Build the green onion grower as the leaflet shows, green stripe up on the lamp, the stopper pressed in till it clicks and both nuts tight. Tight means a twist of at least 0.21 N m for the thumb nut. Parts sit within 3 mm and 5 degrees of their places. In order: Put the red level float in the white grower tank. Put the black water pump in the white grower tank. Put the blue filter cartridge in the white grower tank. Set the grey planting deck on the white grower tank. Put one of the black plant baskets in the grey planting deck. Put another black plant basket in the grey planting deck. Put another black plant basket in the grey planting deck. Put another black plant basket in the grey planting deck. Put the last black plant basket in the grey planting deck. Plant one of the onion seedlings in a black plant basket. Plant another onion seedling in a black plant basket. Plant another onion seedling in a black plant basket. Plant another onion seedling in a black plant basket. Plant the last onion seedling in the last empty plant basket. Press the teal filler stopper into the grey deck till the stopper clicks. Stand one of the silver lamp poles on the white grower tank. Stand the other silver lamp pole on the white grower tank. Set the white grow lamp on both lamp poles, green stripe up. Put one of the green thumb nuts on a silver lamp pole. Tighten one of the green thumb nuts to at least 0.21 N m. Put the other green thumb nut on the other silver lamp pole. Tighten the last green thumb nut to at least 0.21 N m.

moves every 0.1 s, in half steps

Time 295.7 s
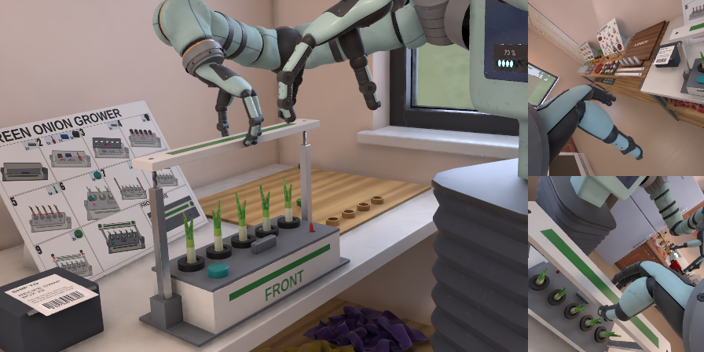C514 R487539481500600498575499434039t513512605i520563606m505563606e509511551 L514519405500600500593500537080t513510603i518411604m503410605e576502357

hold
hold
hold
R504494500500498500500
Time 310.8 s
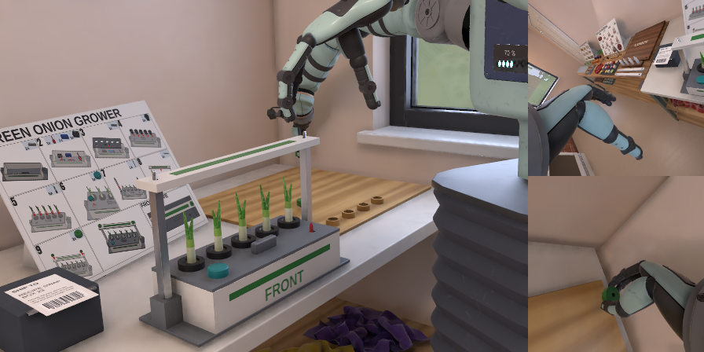C514 R519585668501600500513500599023t513521604i520556606m506557605e550497597 L514518405500600500593500537080t513510603i518411604m503410605e576502357

R468410447496492500500
R466416438495492498500
R469424439494494496500
R473436444495496498500
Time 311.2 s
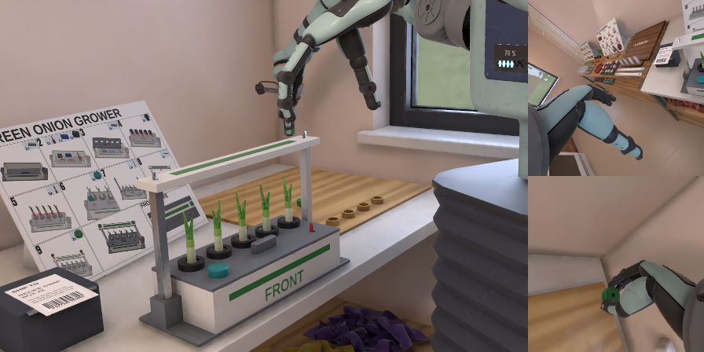C514 R511568656502600497508503600023t513521604i520556606m506556605e552478595 L514519405500600500593500537080t513510603i518411604m503410605e576502357

R481454458497496497500
R489470474
R496482486t500510497i499495498m500495498
R500492496498500501500t500508498i499496498
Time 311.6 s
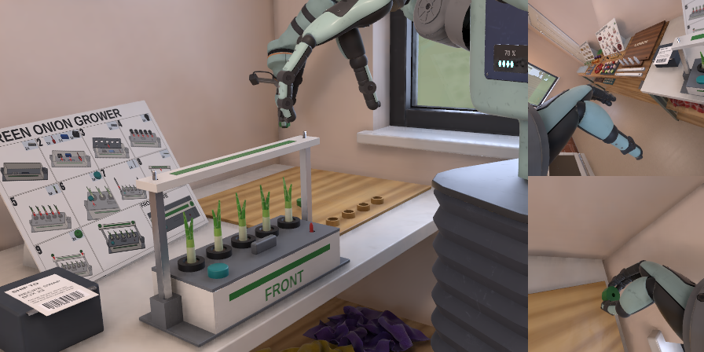C514 R509562651503600496507503600023t513521604i520555605m506556605e554472594 L514519405500600500593500537080t513510603i518411604m503410605e576502357

R502496499i499496499
Rm499496498
hold
B503506498
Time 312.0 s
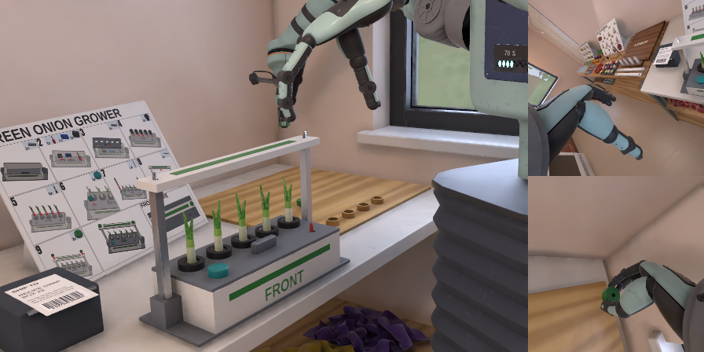C514 R509563651503600496507504600023t513520604i520556605m505556605e554472594 L514518405500600500593500537080t513510603i518411604m503410605e576502357

B509515494
B515525490
B520535486
R500488485 B525543483
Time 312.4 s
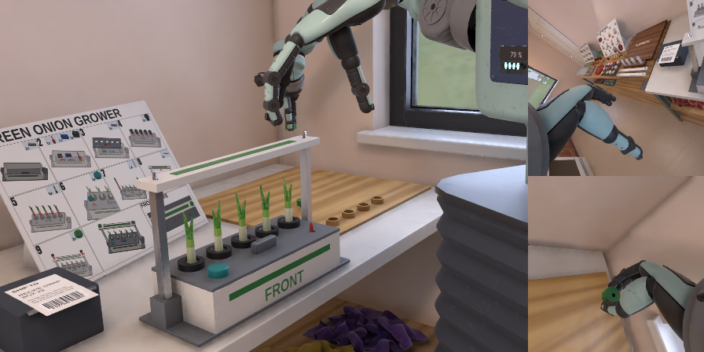C514 R513563640503600495510504599023t513520604i520556605m505556605e556471583 L509518395500600500594500534080t513510603i518411604m503410605e572503346

B528548481
B531552480
B532554479
B532554478
